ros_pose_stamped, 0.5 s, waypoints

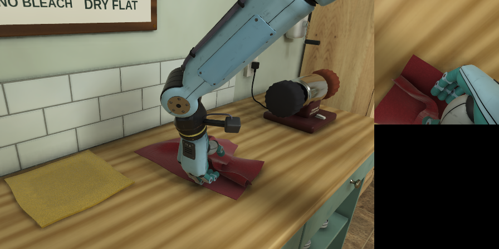R 637 -411 929, -52 -69 -51, 31 40 -86, 36, tips 15 21 124, 21 72 125, 4 73 125, -12 73 121, -28 75 109. Camera 710 195 1285, 0 -92 -39, -100 -2 3
pose: {position: {x: 0.6374, y: -0.4110, z: 0.9287}, orientation: {x: -0.276, y: -0.823, z: 0.472, w: 0.157}}
gripper: {position: 0.0365}
thumb: {thumb_x: 0.0151, thumb_y: 0.0210, thumb_z: 0.1241}
index: {index_x: 0.0211, index_y: 0.0723, index_z: 0.1250}
middle: {middle_x: 0.0041, middle_y: 0.0727, middle_z: 0.1250}
ring: {ring_x: -0.0125, ring_y: 0.0727, ring_z: 0.1215}
little: {little_x: -0.0278, little_y: 0.0746, little_z: 0.1090}

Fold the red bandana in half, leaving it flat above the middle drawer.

pose: {position: {x: 0.6506, y: -0.4181, z: 0.9911}, orientation: {x: -0.314, y: -0.877, z: 0.344, w: 0.116}}
gripper: {position: 0.0368}
thumb: {thumb_x: 0.0150, thumb_y: 0.0212, thumb_z: 0.1241}
middle: {middle_x: 0.0037, middle_y: 0.0733, middle_z: 0.1248}
ring: {ring_x: -0.0121, ring_y: 0.0726, ring_z: 0.1211}
little: {little_x: -0.0278, little_y: 0.0739, little_z: 0.1094}
